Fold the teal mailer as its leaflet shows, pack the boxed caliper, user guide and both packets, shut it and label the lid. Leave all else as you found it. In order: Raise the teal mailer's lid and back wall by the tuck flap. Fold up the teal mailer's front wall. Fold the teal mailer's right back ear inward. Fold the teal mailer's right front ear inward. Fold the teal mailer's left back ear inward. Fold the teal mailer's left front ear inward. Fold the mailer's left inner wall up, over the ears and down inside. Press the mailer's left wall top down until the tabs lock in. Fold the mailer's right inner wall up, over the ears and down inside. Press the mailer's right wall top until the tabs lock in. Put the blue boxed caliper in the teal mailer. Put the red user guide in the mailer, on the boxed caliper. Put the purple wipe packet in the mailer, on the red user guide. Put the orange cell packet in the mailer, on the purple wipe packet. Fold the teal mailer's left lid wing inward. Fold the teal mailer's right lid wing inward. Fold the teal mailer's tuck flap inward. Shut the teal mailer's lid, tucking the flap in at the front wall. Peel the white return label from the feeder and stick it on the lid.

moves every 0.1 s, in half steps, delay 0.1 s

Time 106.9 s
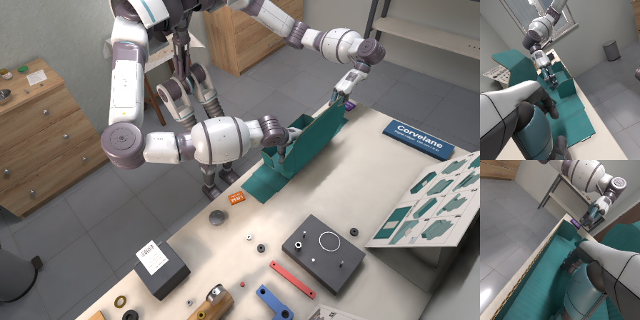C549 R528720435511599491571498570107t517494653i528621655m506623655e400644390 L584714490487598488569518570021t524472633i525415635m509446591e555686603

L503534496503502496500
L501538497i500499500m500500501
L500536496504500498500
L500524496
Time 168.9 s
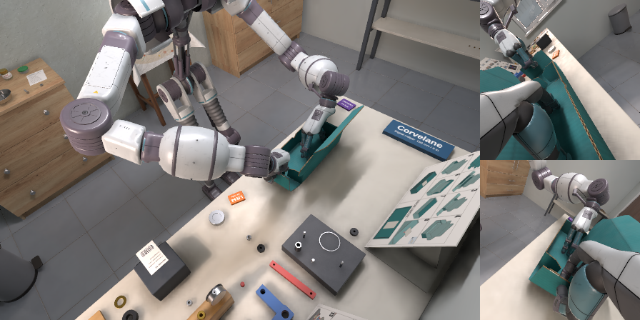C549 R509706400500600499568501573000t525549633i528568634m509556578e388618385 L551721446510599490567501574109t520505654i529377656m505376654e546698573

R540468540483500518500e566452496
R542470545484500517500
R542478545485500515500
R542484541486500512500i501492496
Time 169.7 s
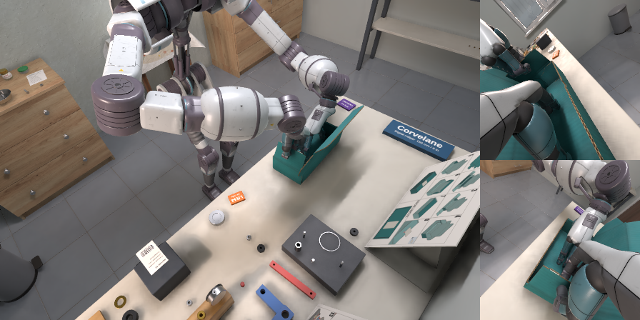C549 R523698416480596479565528570000t524548634i527567635m509556578e415603385 L551721446510599490567501574109t520505654i529377656m505376654e546697573

R489492483510500490500
R468494465517500484500
R458500452520500482500
R455512447522500481500t501508496i501492495e412538497
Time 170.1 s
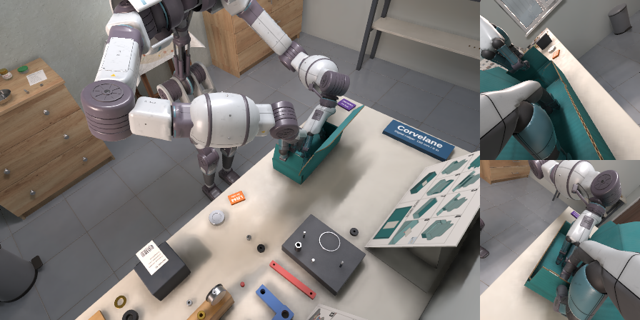C549 R520697412488598487567518572000t524549633i528567635m509556578e408606384 L551721446510599490567501574109t519505654i529377656m505376654e546697573

R460516451520500482500t501504498i501496498e423534500
R468514461517500484500t500499500i501500500
R477512469514500488500i501500500
R484508479513500491500t500501499i500499499
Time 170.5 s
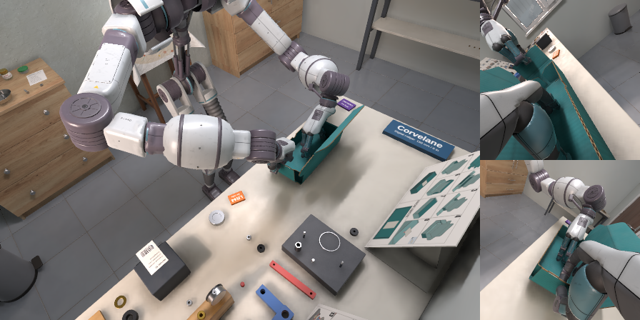C549 R512700403501600500568499573000t524548634i528568636m509556578e391614384 L551721446510599490567501574109t519505654i529377656m505376654e546698573

R487490484511500492500t500501499i499500499
R486470483510500490500t500500499
R480464475515500485500t500496499i499503499
R472472465518498479500t500492499i499507499m500499505e446512509
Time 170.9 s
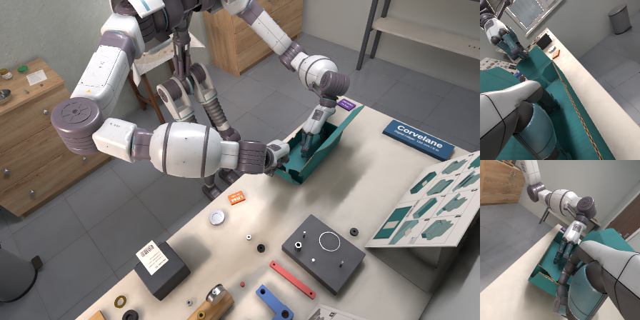C549 R509695400509599509568487573000t524547633i527569635m509556578e383617385 L551721446510599490567501574109t519505654i529377656m505376654e546698573

R465482455520498473500t500490500i499510500m500500507
R462490450521498471500t500496501i500504501m500500507
R463498447522498470500i500501501m500500507
R465504451522498470500t500499500i499500500m500499506
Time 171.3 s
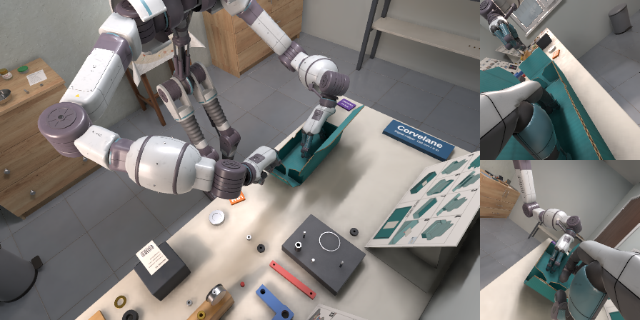C549 R501690392528593523562464570007t524539633i527577635m509556586e371622388 L551721446511599490567501575109t519505654i529377656m505376654e546698573

R471514454524498469500t500496500i499504500m500499505e475558518
R474526455524496469500t500498500i500501500e490576519
R475536457524496469500t500498500i500502500e502586521
R476538460523496472500t500496500i499505500m500500501e512588523
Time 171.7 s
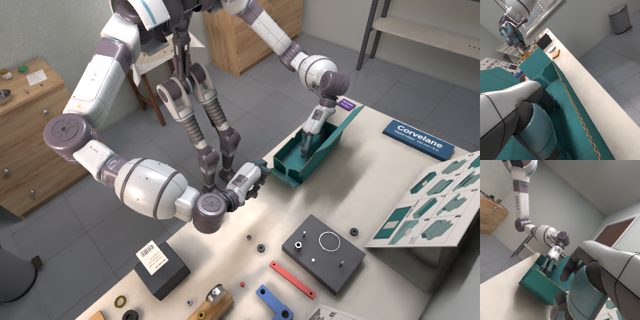C549 R495692383548579538549440563009t524537634i526579636m509554592e366633391 L551721446511599490567501575109t519505654i529377656m505376654e546698573

R485530472516498480500t500492500i499508500e514564517
Rt500490500i499510500
R504506498502500499500t500489504i499510503
Rt499492506i498508505
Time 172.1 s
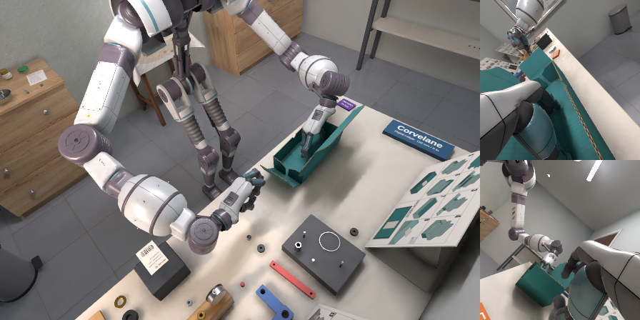C549 R492695379557569545540429558024t524527634i525589636m509554593e367646395 L551721446510599490567501574108t519505654i529377656m505376655e546698573

Rt499495504
Rt498498502
Ri500501501
Rt500496505i500506506m499500508
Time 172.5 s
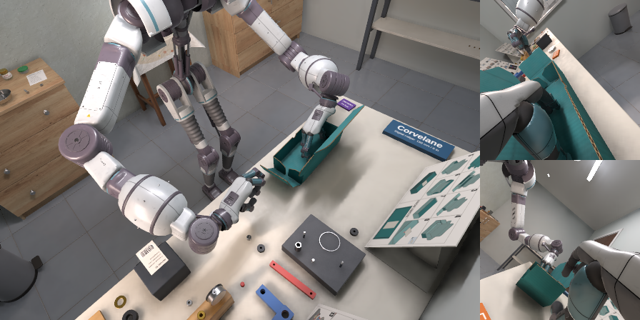C549 R492696379556569546540429558033t522521639i523595641m509554593e367646395 L551721446510599490567501574108t519505654i529377656m505376655e546698573

Rt501485512i502518513m498510533
Rt499474513i503523512m497542555
Rt501474507i506523505m498570548
Rt502481501i505512501m499562524
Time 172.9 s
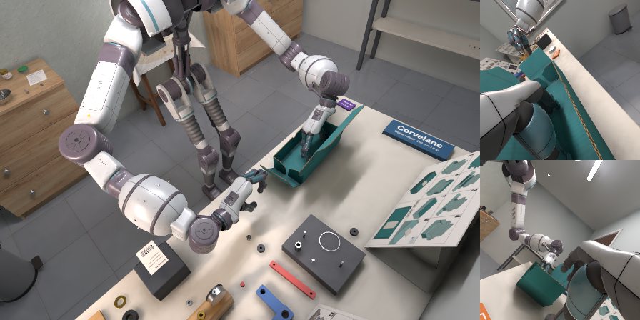C549 R492696379556569546540429558079t522499653i525619654m506580643e368646395 L551721446510599490567501575108t519505654i529377656m505376655e546698573

Rt499492499i503506500m500533504
Rt498497499i501503499m500512499
hold
R506506499t499503501i500498500m500497500
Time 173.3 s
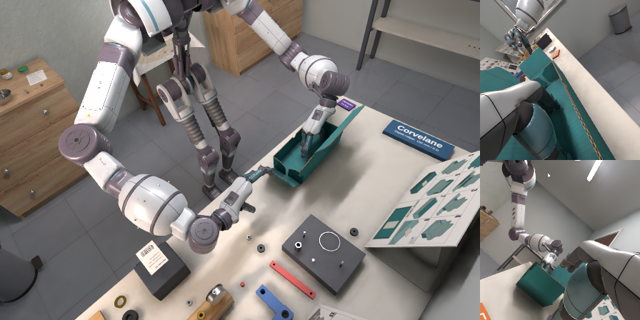C549 R492696379556569546540429558119t522487652i529626655m506629654e368646395 L551721446510599490567501575108t519505654i529377656m505376655e546698573

R514514504502498499500t500506501i500498500m500494500e510522506
R520522512504498498500t500508501i501497499m500493500e515538510
R524526515t500506500i501497498m500494500e517544514
R523524513504500498500t500506500i500495498m500493500e515542515
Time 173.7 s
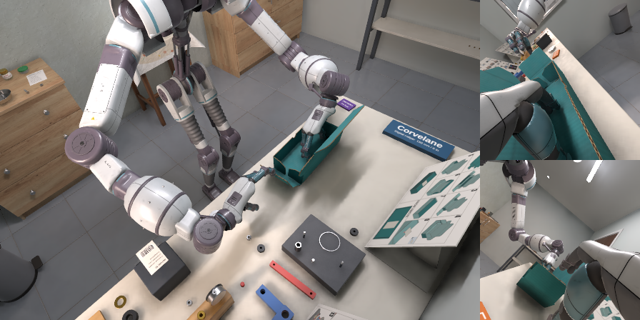C549 R495699381556568547539428557106t522494653i530619656m506623654e369650396 L551721446510599490567501575108t519505654i529377656m505376654e546698573

R522524515t500508500i500494499m500492500e513542516
R520528516504500498500t500510500i500492500m500490500e512542518
R520526516t500510500i500491500m500490500e515542519
R521526518504498498500t500511500i500490500m500489500e516544521
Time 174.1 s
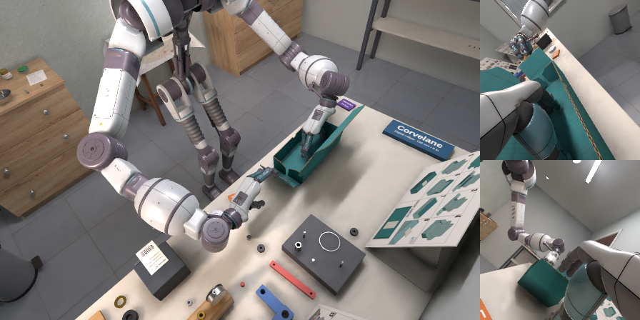C549 R499703385557566549538426556086t522504653i530610654m506612654e372659399 L551721446510599490567501575108t519505654i529377656m505376655e546698573

R528528526504498498500t500511500i500489500m500489500e519546522
R534528534t500511500i500499500m500489500e518548525
R538518536502500499500t499500500i500499500m500502500e516544525
R540512540t500499500i500498500m500504500e517538523
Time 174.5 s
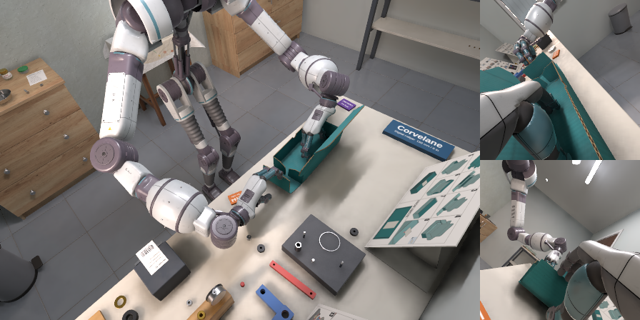C549 R504708391558564550536424554063t522517653i530604654m506598654e376669404 L551721446510599490567501575108t519505654i529377656m505376655e546698573

R542510541t500504500i500491500m500499500e515526515
R541506539t500507500i500491500e514516509
R540502537t500507500i500492500e512512505
R540496536t500505500i500495500m500499500e511508503
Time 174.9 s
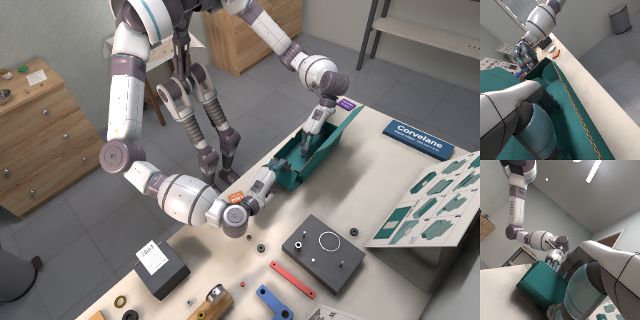C549 R513709400558564551536424554057t521520653i529598655m506598654e380675407 L551721446510599490567501575108t519505654i529377656m505376655e546698573

R536494533t501508499i500492499m500495500e511504503
R535494531498500501500t501509499i500491499e510502501
R533496528495502503500t501511499i500490499m500494500
R533500528492502506500t500512498i500489498
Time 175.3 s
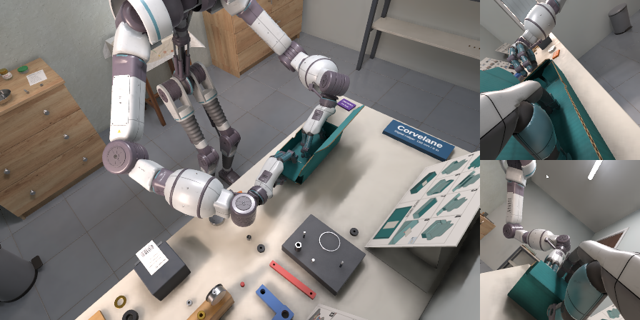C549 R519706407558565549537425555056t522520653i530598655m506596654e382676408 L551721446510599490567501574108t519505654i529377656m505376655e546697573

R529500525490502510500m500495499
R528506523485502515500t501515498i500487498
R524512519481502519500t501516498i499486498
R519514515478502523500t501517498i499485498e506460474
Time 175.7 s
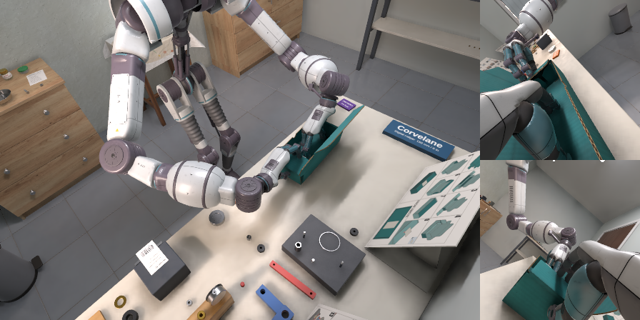C549 R523705412552576540546436562058t521519652i530599655m506596654e382672405 L551721446511599490567501575108t519505654i529377656m505377655e546698573

R517516511478504523500t502518498i499484498m500494499e508456473
R515516510478504523500i499483498
R513516507477504524500t502513498m500494499
R512514509475504525500t501507500i500499500m500498500
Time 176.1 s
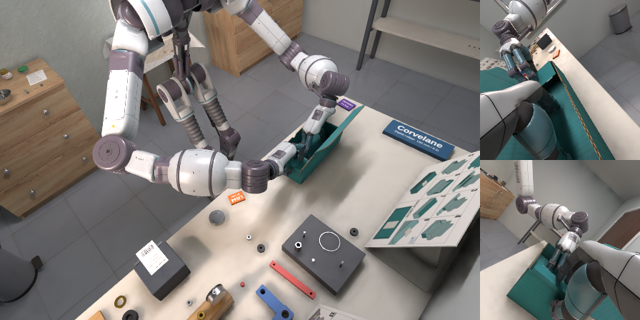C549 R525708413538590523557458570039t521529652i529586653m506591653e383662399 L551721446510599490567501575108t519506654i529377656m505377655e546697573

R513516511474504523500t501501501i500503501m500500501
R513518511475504525500i500502500m500501500
R514518509475504525500t500502500i500499500
R512514505477504521500t501503499m500499500e534468484
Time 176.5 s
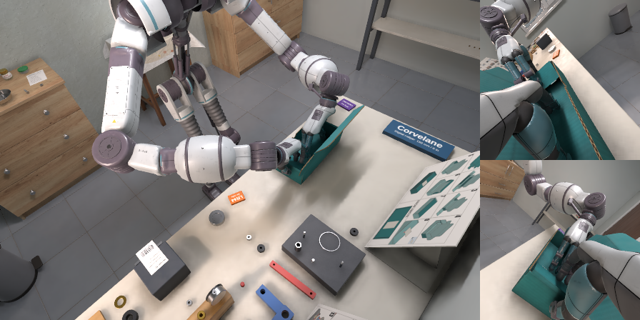C549 R526710414521598503565483574041t521526653i529587654m506590653e388654395 L551721446510599490567501575108t519505654i529377656m505376655e546698573

R508510502486502512500m500499500
hold
Rt500505499
hold
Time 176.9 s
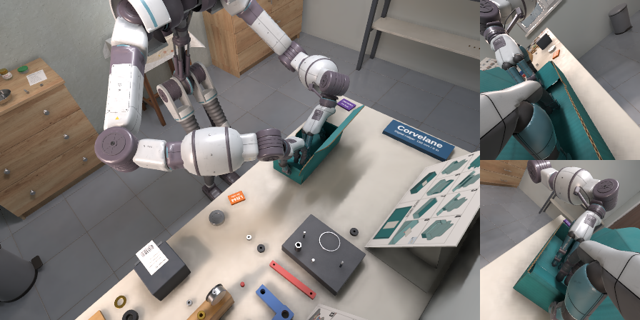C549 R526711414514599494567495574041t521525652i529585654m506589653e393650392 L551721446510599490567501575108t519505654i529377656m505376655e546698573

R503506496501500502500t501499501i500503501m500500501
R499508494497500504500t501500501i500502501m500502501
R497508490496502505500t501508500i500497500m500499500
R496508488496502505500t500506500i500497500m500499500
R493508488496500505500t500505500i500496500m500498500
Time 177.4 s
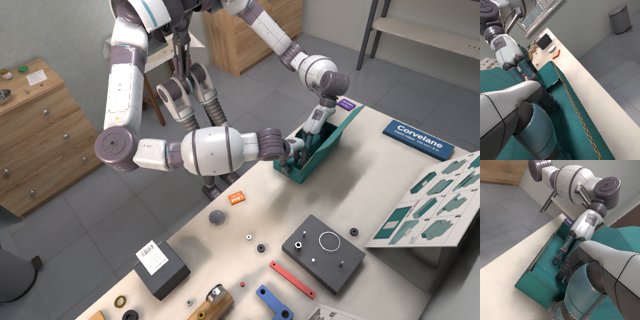C549 R526711414512599493568497574041t522526653i529586654m506590654e393649392 L551721446510599490567501575108t519505654i529377656m505376655e546698573

R493508488t500504499i500496499m500497500
R495508487t500504499
R495508487i500494499m500498500
R495506487m500499500
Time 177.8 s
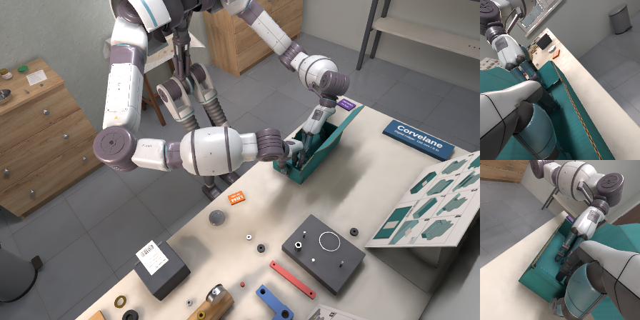C549 R524712412511599491568500574033t522532652i529586655m506586654e392649392 L551721446510599490567501575108t519505654i529377656m505376655e546698573

R504502500m500499500 L503502496500500500500
Rt500501500i500494499m500499500
Rm500499500
Rt500502500m500499500
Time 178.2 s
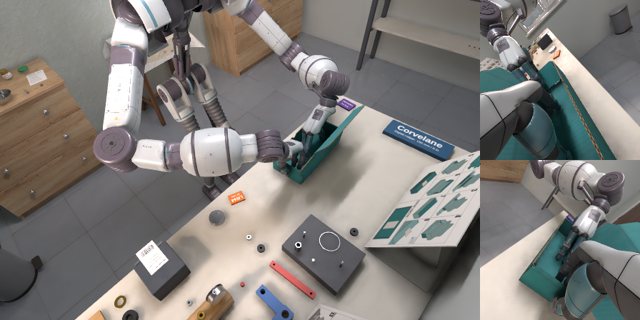C549 R524713412510599491568500574029t522534652i529583654m506585654e392649392 L552720445511599489567501575100t521500655i530380656m505379655e547698573

Ri500496499m500499500
Rm500499500 Lt501499500m501499500
Rt500501500m500499500 Lt501500500i500499500
R496506497m500499500 L502516504501500502500t501502500
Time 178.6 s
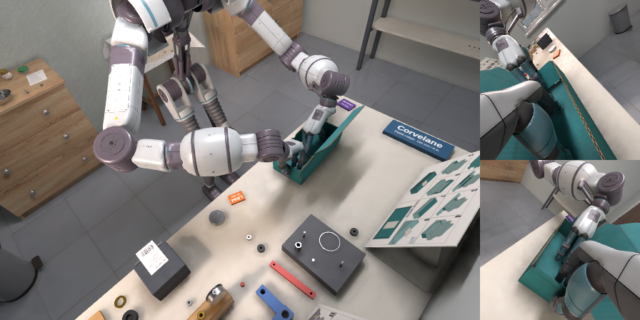C549 R524712411510599491568500574027t522535652i530582654m506584654e392649392 L552720445511599490567500575099t521499655i530380656m506379655e547697572

R490508494 L501532506i500498499m500499499
R489510492500502500500t500501500i500496500m500499500 L502540508503500501500
Rt500501500 L505542509
R504504498t500501500i500495499m500499500 L504504498500500500500t503503499
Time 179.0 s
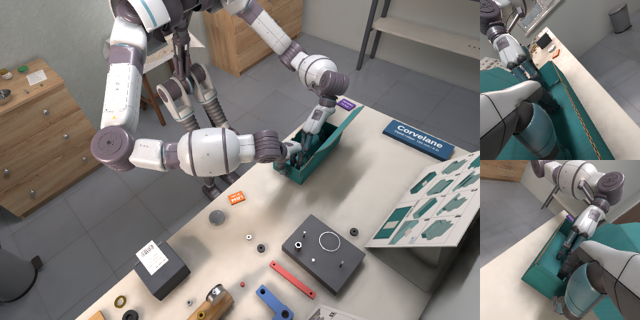C549 R522713411511599490568500573026t522536652i529582655m506583654e391649392 L551720446511599490566500575100t518497655i528378655m506378654e547697573

Rt500502500i500495499m500498500 L504504495
Rt500503500i500495499
Rt500503500m500498500 Li500502501m500501500
Rt500503499i500495499
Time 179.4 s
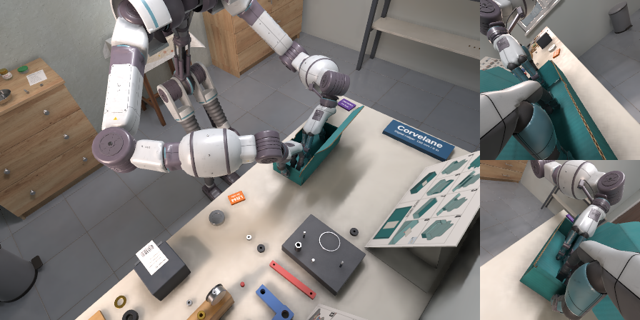C549 R523713411510599491568500573021t522538652i530579654m506581654e391649392 L552720445511599490566500575103t522500655i530377655m506377654e547697572

R499502498t500504499i500494499m500498500 Lt500502500
R499504498t500505499i500494499m500498500 L502514504501500502500t500503500i500501500
Rt500506499i500493499m500498500 L502530508t500504499i500500499m500499500
R498504501t500507499i500493498m500497499 L501536511501502502500t500504499i500499499
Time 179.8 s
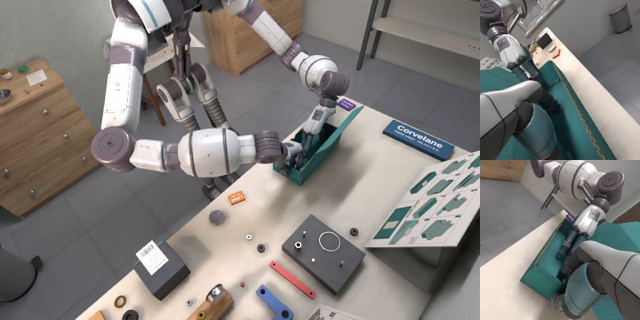C549 R523713410511599491568500573017t522540652i530577654m506578654e391649392 L552720445511599490566500575103t521501655i529377656m506378654e547697573

Rt500507498i500491497m500497499
Rt501508498i500490497m500497499 Lt503505499m500499500
Rt502509497i500490497m500497499
Rt502510497i500490497
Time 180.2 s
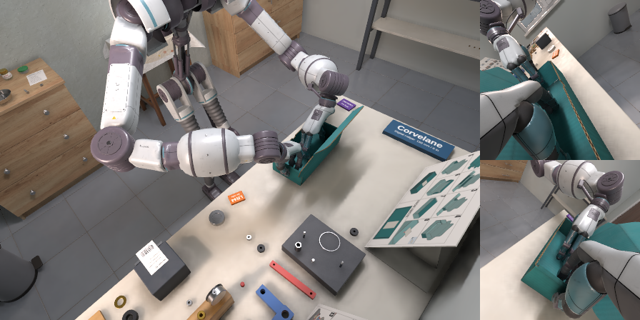C549 R522713411511599491568500573013t521542652i530575654m506576653e391649392 L551720446511599490567500575104t518501654i527376654m506377654e547697573

Rt502511497i500490497
Rt502511497i500489497m500497499 Lt503506500
Rt502512496i499488496
R504506498t502514496m500496499
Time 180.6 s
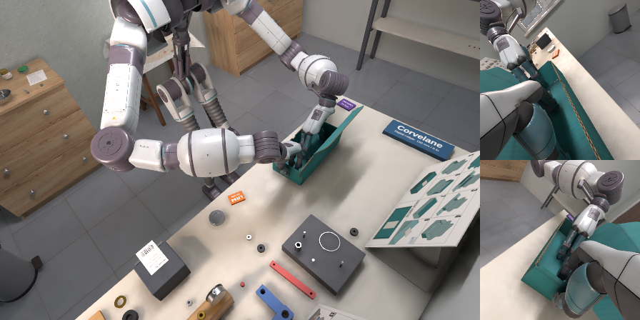C549 R522713411511599491568500573012t521542652i530575654m506575653e391649392 L551720446511599490567500575105t518502654i527376654m506377654e547697573

R504514498t502515496i500487496 L505534504503500501500
R504520498 Lt504501500i503502501
R504524500t503515495 Lt504500500i503503501
R505526502 Lt504499500m500501500
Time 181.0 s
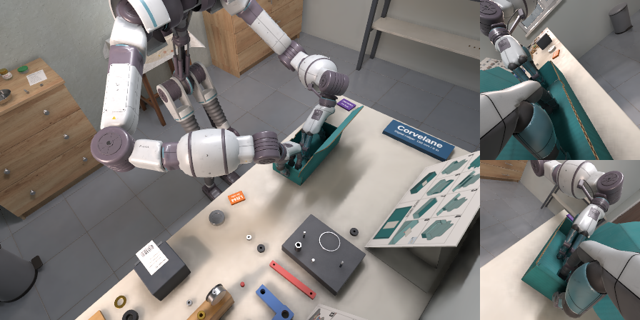C549 R522714410511599490568500573009t521543651i530573654m506573653e391649392 L551721446511599489566501575109t517505654i527375654m506376654e546697574

hold
R504522503501498502500 Lt504500501
Li503502501m500500501
hold
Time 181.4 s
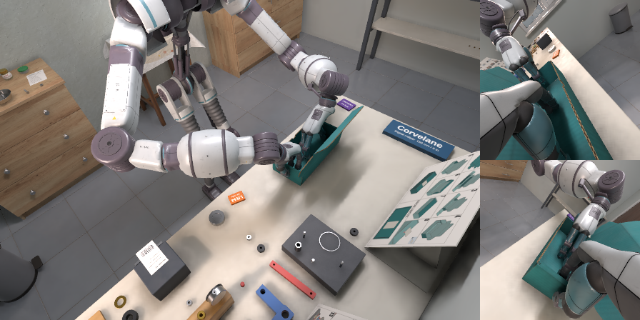C549 R522714410511599490568500573007t521544651i530570653m506572652e391650393 L551721446511599489566501575109t517505654i527375654m506377654e546697574

R505518502 Lt504501500
Lt504499501i503503501m500501501
L505528502m500501500
L504518500t504501500i503502500m500500501
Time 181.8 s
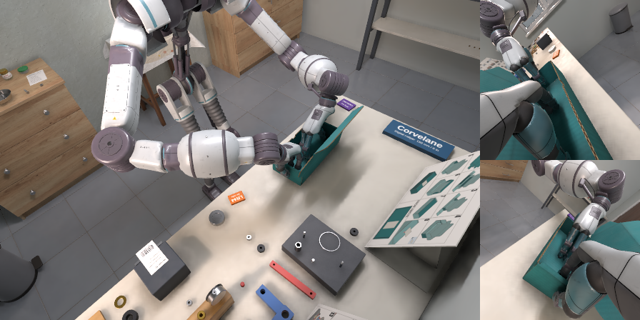C549 R522715410511599490568500573006t521544651i530570653m506572652e391650393 L551721446511599489566501575108t517505654i527375655m506377654e546698574

L504506498t504504499i503499500m500498500
L502494499t504505499m500497500
L500468500t503501499i501504500m500502500
L495430503500498500500t501497501i500504501m500503500
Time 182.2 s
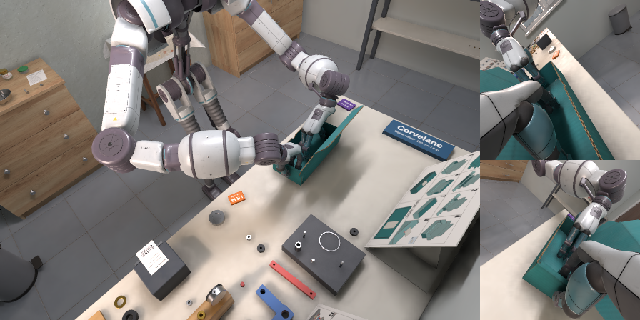C549 R522715410511599491568500573005t522544651i530569653m506572652e391650392 L551719446510599490567500574113t521508653i530375655m506375654e547697573

Rt502515496i499491497m500498500 L489420508496490502500t501488502i500508501m500505500
L480438513495478503500t500499500i500501500m500501500
L477456512490470503500t500499499i500503499m500504500
L476462511488466504500t500498499i500504499m500506500
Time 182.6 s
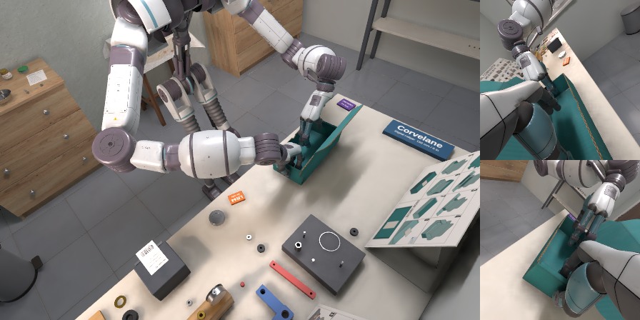C549 R522715410511599491568500573005t521545651i530570653m506571653e391650393 L548704448511599488558504581102t522502654i530381655m506379654e549695574

L474468511488466504500t500492499i500508499m500509500e464528526
L473474510488466504500t500490500i500509500m500510500
L472484508488466502500t500490500i500510500m500511500
L475492504488464502500t500491500i500506500m500505500
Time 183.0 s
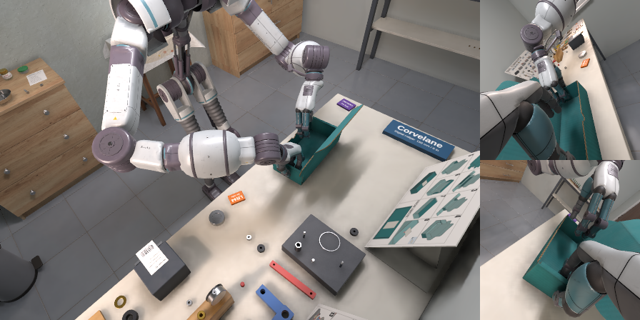C549 R522715410511599491568500573005t521545651i530570653m506571653e391650393 L542696450512598482535513593083t522494653i530391654m506390654e542701579

L473496501486464503500t500490500i500505500m500505500
L471500497486466503500t500498500i500505500m500505500
L471502497488466502500t500498500i500505500m500508500
L471500497488464502500t500498500i500505500m500505500e420542495
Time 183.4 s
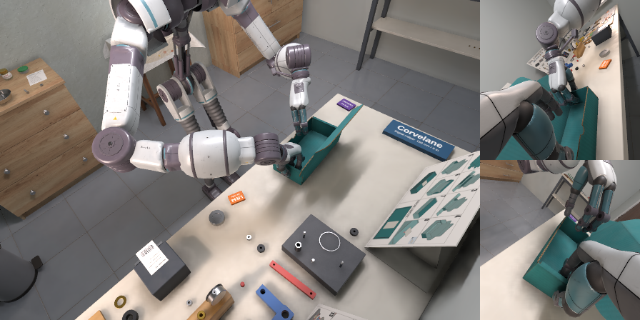C549 R522715410511599491568500573004t521545651i530569653m506571653e391650393 L537695450515596476509523597067t522485654i530399654m506398654e531709583

L471500497488464502500t500494500i500505500m500505500e412542493
L469500496489464501500t500491500i500505500m500505500
L469504494488464499500t500496500i500505500m500505500
L467510488488466499500t500497500i500505500m500505500e407530488
